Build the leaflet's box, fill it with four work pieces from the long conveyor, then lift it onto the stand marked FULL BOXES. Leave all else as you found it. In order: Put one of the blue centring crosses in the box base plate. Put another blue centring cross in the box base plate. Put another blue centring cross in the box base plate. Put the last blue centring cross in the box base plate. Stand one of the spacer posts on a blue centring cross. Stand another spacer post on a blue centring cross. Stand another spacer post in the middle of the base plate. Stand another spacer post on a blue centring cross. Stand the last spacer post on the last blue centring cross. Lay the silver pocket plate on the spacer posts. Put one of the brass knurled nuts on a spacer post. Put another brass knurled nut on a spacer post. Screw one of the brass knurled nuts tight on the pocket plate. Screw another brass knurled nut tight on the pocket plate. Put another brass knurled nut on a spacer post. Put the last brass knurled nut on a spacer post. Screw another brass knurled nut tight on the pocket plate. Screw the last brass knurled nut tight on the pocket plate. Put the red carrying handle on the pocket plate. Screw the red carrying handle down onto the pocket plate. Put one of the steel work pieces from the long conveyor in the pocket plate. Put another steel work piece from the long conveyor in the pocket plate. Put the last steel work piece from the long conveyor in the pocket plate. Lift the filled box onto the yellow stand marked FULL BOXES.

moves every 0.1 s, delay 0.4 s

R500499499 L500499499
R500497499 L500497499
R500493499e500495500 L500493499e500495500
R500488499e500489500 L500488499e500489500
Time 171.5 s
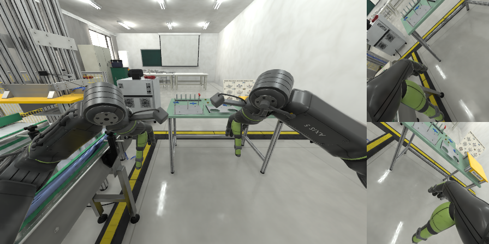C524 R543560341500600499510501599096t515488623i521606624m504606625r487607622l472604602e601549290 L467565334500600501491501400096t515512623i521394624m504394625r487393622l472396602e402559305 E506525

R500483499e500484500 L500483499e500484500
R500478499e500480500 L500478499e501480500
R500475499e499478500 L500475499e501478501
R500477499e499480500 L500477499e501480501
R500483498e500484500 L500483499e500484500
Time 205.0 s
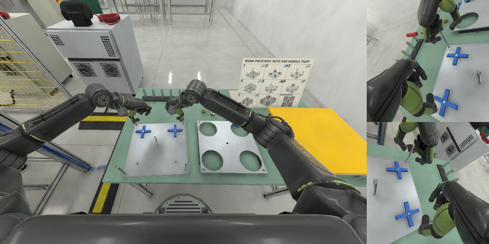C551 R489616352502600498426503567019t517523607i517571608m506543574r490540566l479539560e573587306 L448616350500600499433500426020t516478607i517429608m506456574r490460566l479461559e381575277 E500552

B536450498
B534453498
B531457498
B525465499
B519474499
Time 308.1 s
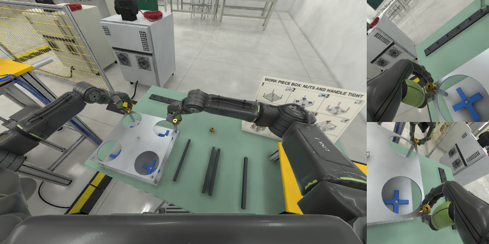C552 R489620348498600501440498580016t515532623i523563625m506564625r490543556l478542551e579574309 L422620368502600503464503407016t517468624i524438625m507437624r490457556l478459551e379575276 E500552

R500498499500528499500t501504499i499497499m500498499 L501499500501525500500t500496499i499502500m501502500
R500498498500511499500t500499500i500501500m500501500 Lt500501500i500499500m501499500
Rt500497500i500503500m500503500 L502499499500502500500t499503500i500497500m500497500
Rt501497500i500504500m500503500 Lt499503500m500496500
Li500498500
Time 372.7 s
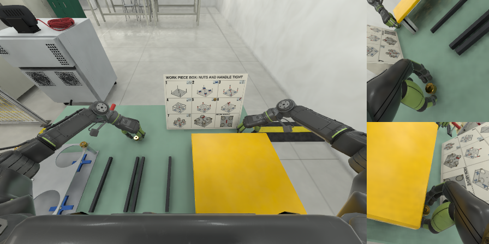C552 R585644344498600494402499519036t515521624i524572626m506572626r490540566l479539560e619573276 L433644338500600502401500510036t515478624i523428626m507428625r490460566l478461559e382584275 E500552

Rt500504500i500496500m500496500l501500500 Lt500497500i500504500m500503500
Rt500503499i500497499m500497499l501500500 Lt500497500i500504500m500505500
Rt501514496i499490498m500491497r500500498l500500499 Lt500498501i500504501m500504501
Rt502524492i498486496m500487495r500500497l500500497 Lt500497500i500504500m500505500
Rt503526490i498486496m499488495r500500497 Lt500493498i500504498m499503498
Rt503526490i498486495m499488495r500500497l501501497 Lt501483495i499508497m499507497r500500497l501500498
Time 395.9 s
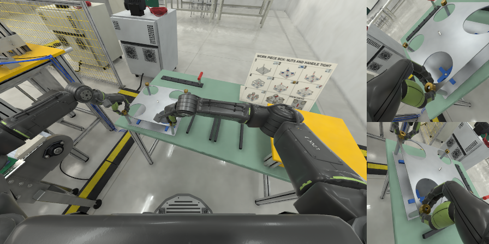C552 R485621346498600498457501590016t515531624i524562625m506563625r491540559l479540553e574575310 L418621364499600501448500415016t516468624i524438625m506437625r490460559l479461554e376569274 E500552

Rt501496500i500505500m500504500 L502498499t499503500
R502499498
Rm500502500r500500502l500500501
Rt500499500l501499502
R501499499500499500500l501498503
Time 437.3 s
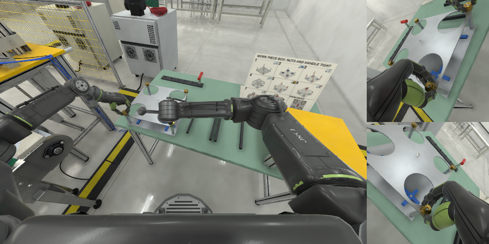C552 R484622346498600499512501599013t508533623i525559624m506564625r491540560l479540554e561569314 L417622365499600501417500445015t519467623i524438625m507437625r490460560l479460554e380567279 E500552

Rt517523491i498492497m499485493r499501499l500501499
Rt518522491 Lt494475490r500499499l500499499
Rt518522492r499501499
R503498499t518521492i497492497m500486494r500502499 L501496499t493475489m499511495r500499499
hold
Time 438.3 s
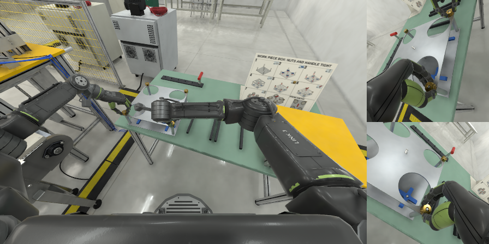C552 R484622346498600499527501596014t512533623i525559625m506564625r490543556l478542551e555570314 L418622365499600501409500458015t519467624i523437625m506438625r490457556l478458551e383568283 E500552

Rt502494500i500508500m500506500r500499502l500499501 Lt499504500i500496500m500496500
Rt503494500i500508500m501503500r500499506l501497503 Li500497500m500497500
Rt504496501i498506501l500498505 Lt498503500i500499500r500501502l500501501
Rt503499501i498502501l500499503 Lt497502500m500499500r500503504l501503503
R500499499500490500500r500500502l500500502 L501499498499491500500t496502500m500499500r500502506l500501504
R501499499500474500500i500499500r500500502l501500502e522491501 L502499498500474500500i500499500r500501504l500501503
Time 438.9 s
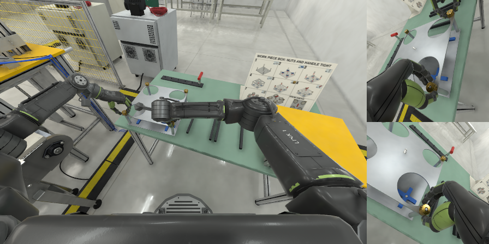C552 R484622346498600499527501596026t511527624i526566625m506570626r490541557l478541552e555570314 L417621365499600502409500458025t520472624i523432625m506433625r490457556l478458551e382568283 E500552

R503498499501463500500r500500502 L502499498500463500500l501501505
R503498499501461501500r500500502l500500502 L503498498501462499500r500500502
R502498499500462501500t500506500i500494500m500491500r500499503l500500503 L503498499501463499500t499493500i500509500m500508500r500500504l501500504
R502498500500463500500m500489500 L502498499500463499500t500497500i500502500m500502500l500500502e496500493
R502498500500464501500t500506500i500494500m500494500r500500501 L502498500500464499500t500498500i500503500m500502500e500510496
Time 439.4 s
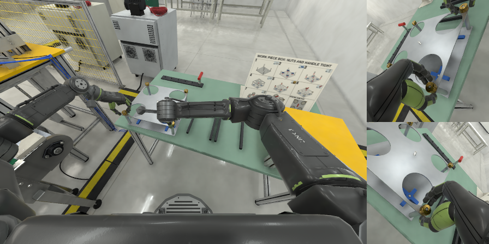C552 R485622346499600499503501600030t515525625i524569626m506569626r490541563l479539557e559569314 L418621365499600501422499437029t516475624i523431625m506431625r490460562l478460555e380567280 E500552

R501499500500477501500t500505500i500493500m500499500 L501499500501477499500t500499500i500502500m500501500
R501499499500493501500t501504499i499496499m500496499 L501499500501493500500t501488497i499508498m499507498r500500499l500500499
R500499498500512501500t501514495i498491496m499491496r500500498l500500498 L500498499500512501500t502477492i499513496m499512495r500500497l501500497
R500499498500528500500t502519494i498490496m499490496r500500497l501500497e485505503 L500498499500528501500t503472489i498513495m499513494
R500499498500536500500t502516495m499492497 L500498499500536500500t502474490r500500497l501499497
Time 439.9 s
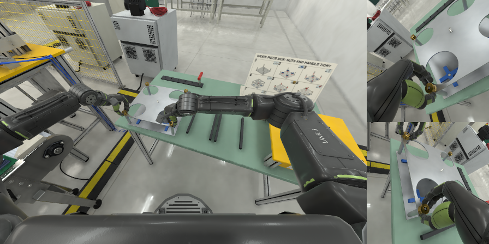C552 R485621347499600499440500580018t515530625i524565626m507562626r490540566l479539560e575565312 L418621365500600501477501403022t515472624i523435626m506435625r490460565l479461560e376567274 E500552

R500498498500539500500t505519494i498490497m500491496r500500497l501501497e470505505 L500498499500538500500t499474490i498514495m500512495r500500497l501500497
R501498499500540500500t508522492i498490496m500488494r500500497 L501498499500540500500t496475490l500500498
R501498499500541500500t510521493i498490497l500500498 L501498499500542500500t492476490r500500497l500500498
R500498498500535500500t512519494m499489495r500500497l500500498e466505501 L502498499501536500500
R500497498500519500500t515519494m499491496l500500498 L503498499501519500500t488477490r500499497l500499498
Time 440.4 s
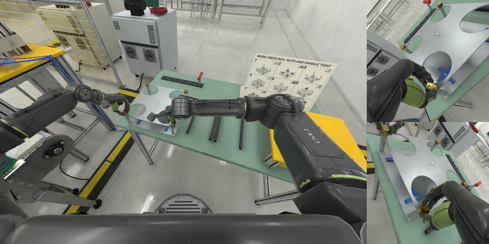C552 R485622346499600499481501598014t509532624i524562625m506560626r490540563l479539557e567567313 L418621365499600501437501422014t523467623i523438625m505439624r490460561l479461556e377568276 E500552

L503497498
Rt516516495i498491497m500495498r500501498l500501498 Lt485477490m501508496l500499498
Rt516515495 Lt484477490r499499499
Rt509508498i499495498m500497499r500500499 Lt492487496i498508498m501504498r500499500
Rt500501500i500499500m500499500r500499501l500499501 Lt502498500i500501500m500501500r500500501l500500501
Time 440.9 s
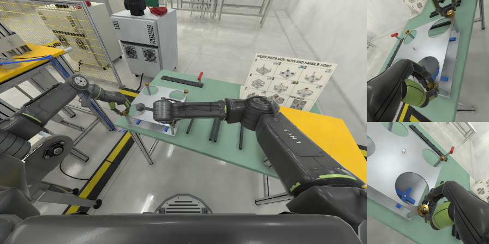C552 R486622346499600499527501596010t507534623i524561625m506557624r491540559l479540553e556570314 L417622365500600502409501459013t526467623i524438625m505441624r491459558l479460553e383570283 E500552

Rt499498500i500502500m500502500 Lt504501500i500498500m500498500
Rt500496500i500504500m500504500 Lt503503500i500496500m500496500r500501500
R498498498500500500500t503491501i500509500m500511500r500500502l500500502 Lt499505500i500493500m500491500r500501501l500500501
Rt508491501m500512500r500500503 Lt494506500m501490500r500502503l501502503
Rt507494501i500504500m500510500r500499503 Lt492504500i500497500m501494501r500500506
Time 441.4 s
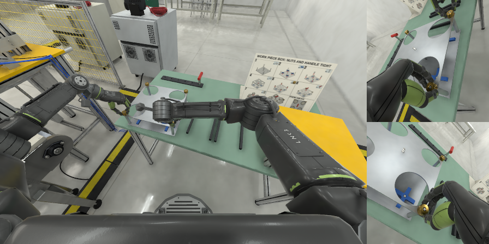C552 R485622346499600499527501596012t506533623i524562625m506558625r491540558l478540552e556570314 L417621365500600502409501459015t524469624i524437626m505441624r490459557l478459552e383570283 E500552

R502499500t505498500m500503500r500500502l500500502 Lt493502500m501498501r500500505l501502503
R502493500t502500500r500500502 L501497499l500500502
R502482499t501500500m500498500r500500502 L501491499t498500500m501500500r500500502l500500502
R510476498500497500500r499500502l500500502 L500486499t499500500r500500502l500500502
R527480496500492500500r499501503l501499503 L501483498
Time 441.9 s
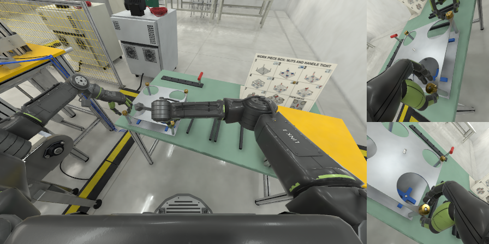C552 R485622346499600499527501596033t513523624i524571625m507572625r491539562l478540555e555570314 L418621365500600502409501459031t519476624i524430626m505430625r491460562l479461555e383570283 E500552

R543485494500487500500t501500500r500500502l500500502 L503484495500499500500l500500501
R552488492500484500500r500501501l500500502e563491489 L505485490500496500500t499500500l500499501
R554490492500483501500l500500501e566489482 L505485485500494501500
R554490492500482500500e565489475 L505486479500492500500
R554490492500482500500e563490467 L506487476500490500500
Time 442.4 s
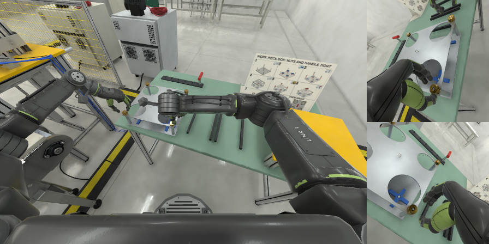C552 R495613345499600499517501599032t514523624i524570625m507570625r490540566l479539559e569565314 L418615364500600502409501459031t516476624i524430626m506430625r491460565l479462558e383568283 E500552

R554490492500483500500 L506487475500489500500
R554490492499483500500 L507488476500490500500
R555491493499483500500 L508488476499490499500
R555491493500482500500 L508487475499490499500
R555491492500482500500 L507487475500490500500
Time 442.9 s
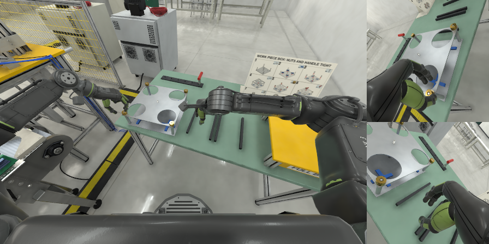C552 R521608341499600500487500599032t515523624i524570625m507570625r490540566l478539560e597560303 L420609355499600502416500446031t515476624i524430626m506430625r491460565l479461559e376565274 E500552

R554490492499482500500 L506489477500491500500
R553490493499483500500 L506490480500492500500
R549491493500484500500 L505491484500493500500
R541494494500486500500 L504492487500494499500
R528495496500490500500 L503494490500496499500
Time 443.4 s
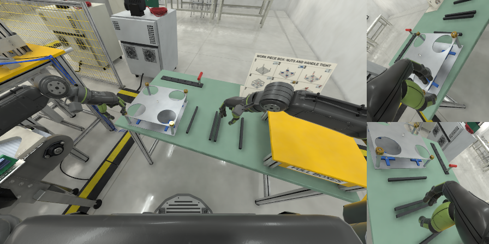C552 R550603338499600499456500590032t515523624i524570625m507570625r490540566l478539560e623556276 L424603343499600502427501431031t515476624i524430626m506430625r491460565l479461559e369560262 E500552

R512497497
R502499498 L499499498
hold
hold
hold
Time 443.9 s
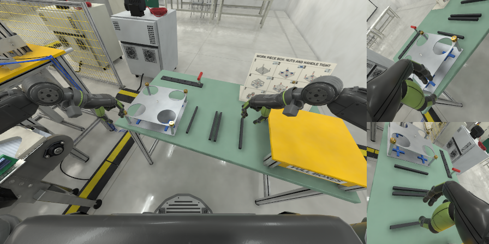C551 R571599336498600500436499577032t515523624i524570625m507570625r490540566l478539560e630553256 L426599336500600502435502424031t515476624i524430626m506430625r491460565l479461559e367557256 E500552

hold
L500500499
hold
hold
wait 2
B504500500
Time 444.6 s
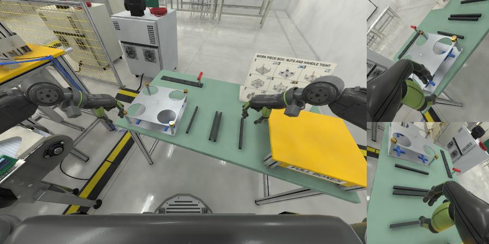C552 R571599335498600500436499577032t515523624i524570625m507570625r490540566l478539560e631553256 L426599336500600502435501424031t515476624i524430626m506430625r491460565l479461559e367557255 E500552

B513500500
B522501500
B531502501
L499502504499500500500 B540502501
B547502501
B552502501
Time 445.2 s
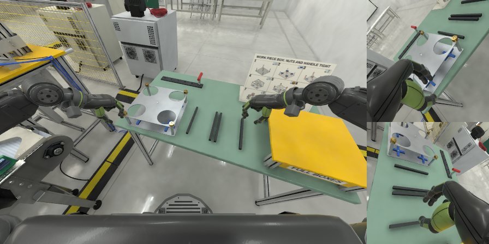C551 R571599336499600500436499577032t515523624i524570625m507570625r490540566l478539560e631553258 L426599336500600502435502424031t515476624i524430626m506430625r491460565l479461559e367557257 E500552

B556502501
B558502501
B559503501
B558503502
B556502502
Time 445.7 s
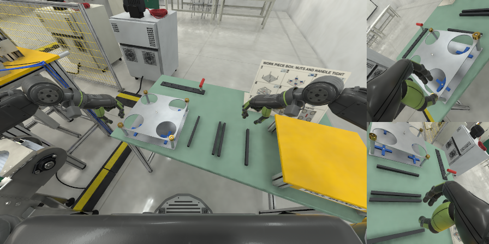C551 R571599336499600500436499577032t515523624i524570625m507570625r490540566l478539560e631553257 L425599336500600502435501424031t515476624i524430626m506430625r491460565l479461559e367557256 E500552

B551502501
B546502501
B539502501
B531501501
B522501500
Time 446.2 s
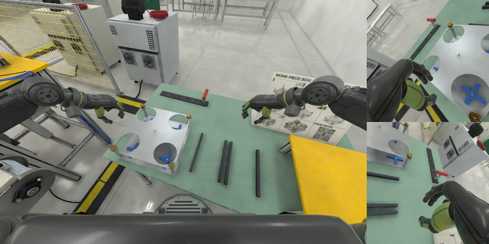C552 R571599335499600499436500577032t515523624i524570625m507570625r490540566l478539560e631553256 L425600335500600501435501424031t515476624i524430626m506430625r491460565l479461559e367557255 E500552

B513500500
hold
hold
hold
hold
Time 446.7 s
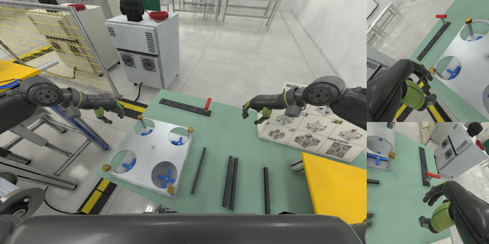C552 R571599335499600499436500577032t515523624i524570625m507570625r490540566l478539560e631553254 L425600335500600501435501424031t515476624i524430626m506430625r491460565l479461559e367557253 E500552

hold
hold
hold
hold
hold
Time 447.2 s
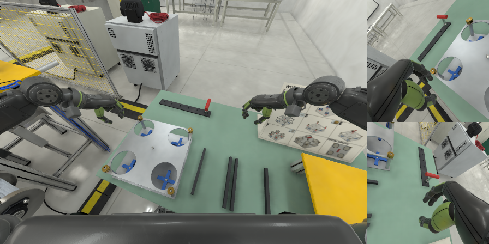C551 R571599336498600500436499577032t515523624i524570625m507570625r490540566l478539560e631553257 L425599336500600502435501424031t515476624i524430626m506430625r491460565l479461559e367557256 E500552

hold
R493503510500497500500t500497500i499503500m500504500
R484507521500493500500
R478510530500491500500
R475511534500490500500
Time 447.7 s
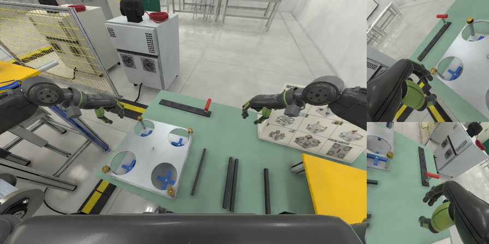C552 R571599335499600500436499577032t515523624i524570625m507570625r490540566l478539560e631553256 L425599336500600502435501424031t515476624i524430626m506430625r491460565l479461559e367557255 E500552

R473512536500489500500
R473512536501489500500
R474511536501489501500
R474511536501489501500e467508541
R473512537501488500500e463507539
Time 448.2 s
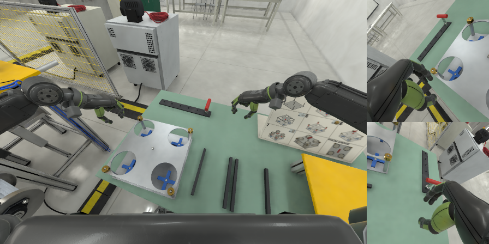C552 R562603347499600499427500568038t515521624i523573625m507574625r490540566l478539560e625556271 L425600336500600502435501424031t515476624i524430626m506430625r491460565l479461559e367557255 E500552

R473511537501488500500
R474512535501489500500
R476511534501490500500
R480509529501492500500
R485506521501494500500
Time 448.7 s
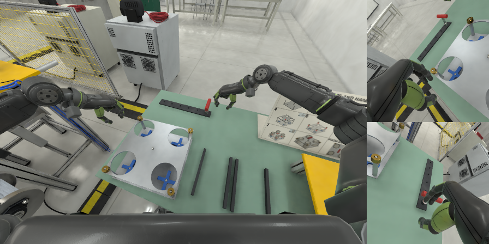C552 R548610368498600499414499551038t515521624i523573625m507574625r490540566l478539560e608561294 L425599335500600502435501424031t515476624i524430626m506430625r491460565l479461559e367557255 E500552

R493503511501497500500
R499500503501499500500
hold
hold
hold
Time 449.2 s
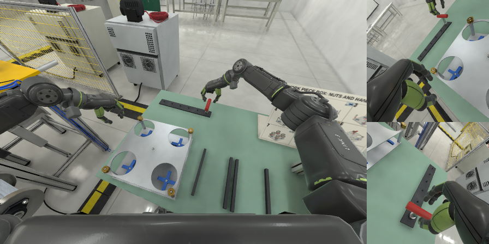C552 R536616385498600499406499535038t515521624i523573625m507574625r490540566l478539560e584565309 L426600335500600502435501424031t515476624i524430626m506430625r491460565l479461559e367557254 E500552

hold
R501506498500501500500
R502513498
R502515498500501500500
R501514499
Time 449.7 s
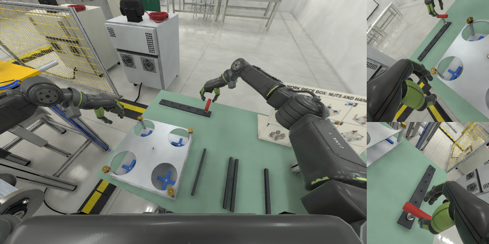C552 R535617386498600500406499534038t515521624i523573625m507574625r490540566l478539560e582565310 L425599335500600502435501424031t515476624i524430626m506430625r491460565l479461559e367557255 E500552

R501511499
R501508498
R501504498
hold
hold
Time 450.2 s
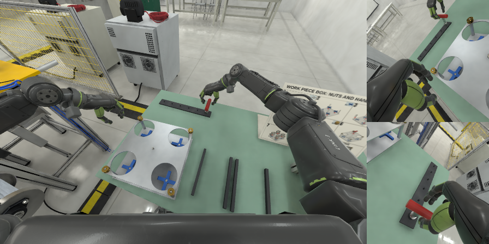C552 R536623386498600499407499536038t515521624i523573625m507574625r490540566l478539560e581568309 L425600335500600502435501424031t515476624i524430626m506430625r491460565l479461559e367557255 E500552

R501498499t500506500i500494500m500495500
Rt500512500i500488500m500489500
Ri500489500m500489500
Rt500503500i500498500m500499500
Rt501512496i499495498m499496498r500500498l501500498
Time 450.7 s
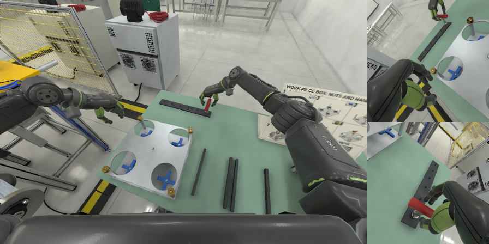C552 R536625386498600499407499536038t515521624i523573625m507574625r490540566l478539560e581570309 L426600335500600502435501424031t515476624i524430626m506430625r491460565l479461559e367557255 E500552

Rt502523492i499490496m499491496r500500497
Rt503526490i498486495m499488495r500500497l501500497
R501494499i498486495m500488495r500500497
R501489499t503525490i498485495m500487495r500500497l501500498
R501482499m500488495r500500497l501500498
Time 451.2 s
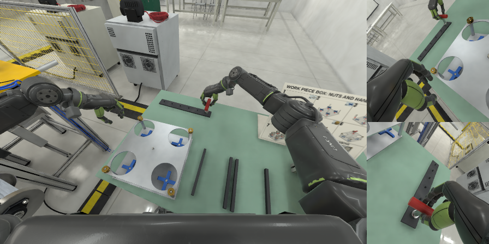C552 R536625386499600499407499536018t515532624i523564625m506565624r490540565l479539559e581570309 L425600335500600502435501424031t515476624i524430626m506430625r491460565l479461559e367557254 E500552

R501477499t503524491i498486496r500500497l500500498e502487502
R501472499t503523492i498487496m499489496l500500498e503484502
R501468499t503521492i498488496m499490496r500501497l500500498
R501462498t502520493i499489496m499491496l500501498
R501457499t502518494i499490497m499492497
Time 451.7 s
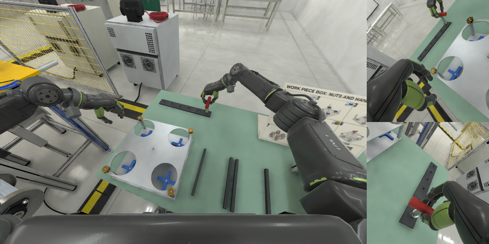C552 R536619386498600499407499536016t515532624i524563625m507564624r490540560l479539554e582567309 L426600335500600502435501424031t515476624i524430626m506430625r491460565l479461559e367557254 E500552

R501461499t502517494r499501499l500501499
R500469499i499491497l500501499
R500482499t502516495m500493497r500501499
Rr500502499l500501499
hold
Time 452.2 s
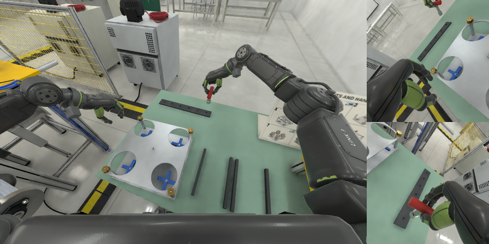C552 R536601386498600500407499536017t515532624i524563625m506564624r490541557l479540552e584559310 L425599335500600502435501424031t515476624i524430626m506430625r491460565l479461559e367557254 E500552

Rt502518494i498491497m500492497
R500499497
R491499488 L502501497500503500500
R481498478e514500493 L503503495500507500500
R473498469e516499492 L503504494500509500500
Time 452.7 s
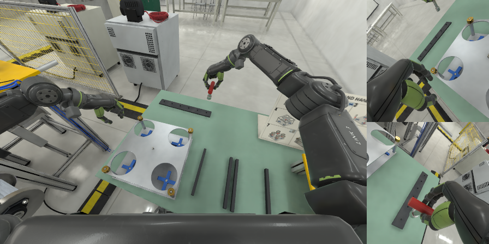C552 R536595386498600499407499536017t515531624i524563625m506564624r490543556l478542551e584555310 L425599335500600502435501424031t515476624i524430626m506430625r491460565l479461559e367557254 E500552

R468498464500501500500e514498493 L503504493500510500500
R466499462e510497495 L504506492500511500500
R466498462500500500500 L505507491500513500500
R466498462 L505507491501514500500
R465498462 L505507491501514500500
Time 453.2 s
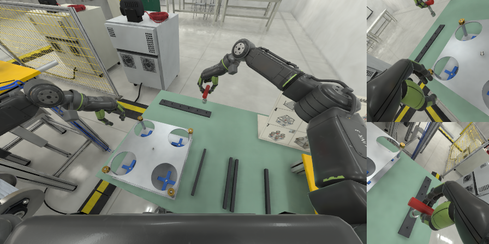C552 R526596376499600499407499536017t515531624i523563625m507564624r490543556l478542551e589556308 L426602334500600501427501431031t515476624i524430626m506430625r491460565l479461559e367557254 E500552

R466499463500500500500 L505507491500514501500
R466498463 L505507491500515501500
R465498462 L505508491500515500500
R465498462e486491507 L505508491500514500500
R466498462 L505507491500514500500
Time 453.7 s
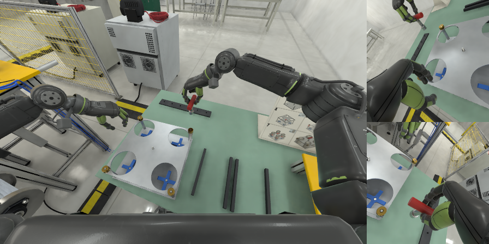C552 R507595356499600499407499536017t515531624i523563625m507564624r490543556l478542551e592554306 L429606329500600502413501451031t515476624i524430626m506430625r491460565l479461559e367558255 E500552

R466498462501501500500 L505507491500514500500
R466499462 L504507492500513501500
R465498462 L505506492500513501500
R466498463 L504506493500511500500
R468498464 L503505494500509500500
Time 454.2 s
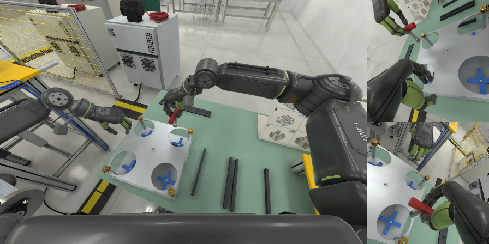C552 R488596336500600499407500536017t515531624i523563625m507564624r490543556l478542551e585550310 L431611325500600502403501477031t515476624i524430626m506430625r491460565l479461559e368561257 E500552

R473499469 L503503494500508500500
R479499476 L504502495500507500500
R489498487 L503501497
hold
hold
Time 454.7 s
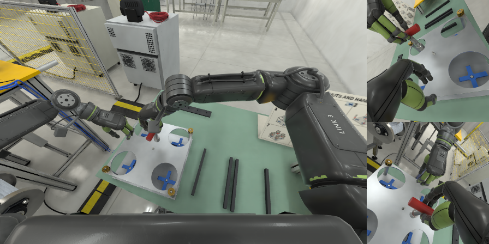C552 R469596316500600499407500537017t515531624i523563625m507564624r490543556l478542551e570548315 L433614322500600502400500498031t515476624i524430626m506430625r491460565l479461559e369563260 E500552

hold
R502505499e500500500
R502511500
R502512501
R503510501
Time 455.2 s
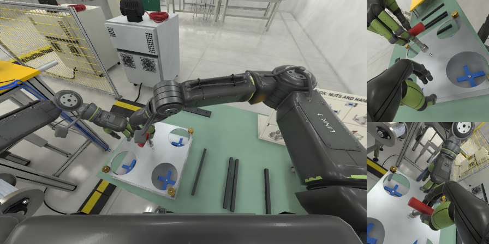C552 R465596312500600499407500537017t515531624i523563625m507564624r490543556l478542551e563548316 L433615321500600502400500502031t515476624i524430626m506430625r491460565l479461559e370564261 E500552

R502507500
R501504499
R501504499
R501504499
R501505499t503519494m499492497
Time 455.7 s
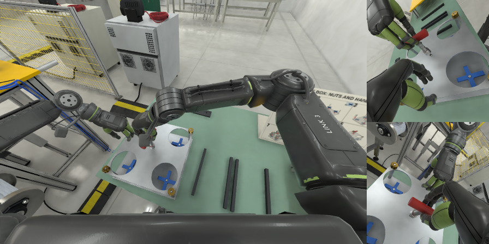C552 R466601313500600499407500537017t515531624i523563625m507564624r490543556l478542551e564550316 L433615321500600502400500502031t515476624i524430626m506430625r491460565l479461559e370564261 E500552

R501505499
hold
hold
Rt502514496i499493498m500494498 Lt500495500i500507500m500506500
Rt501505499i500498499m500498499 Lt500489500i500513500m500512500
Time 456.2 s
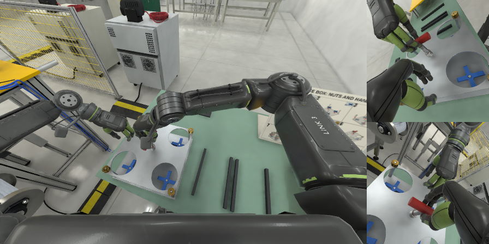C552 R465604313500600499407500537017t515532624i523563625m507564624r490543556l478542551e564552316 L433615321500600502400500502031t515476624i524430626m506430625r491460565l479461559e370564261 E500552

Rt500499500i500501500m500501500 Lt500489500m500512500
Rt500497500i500503500m500503500 Lt500494501m500506500
Rt500495500i500505500m500505500 Lt500497500m500503500
R501500499 Lt500499499i499501499m500502499
Rt500496500m500502500r500499502l500499501 Lt500498500i499500500m500501500
Rr500498506l501498505
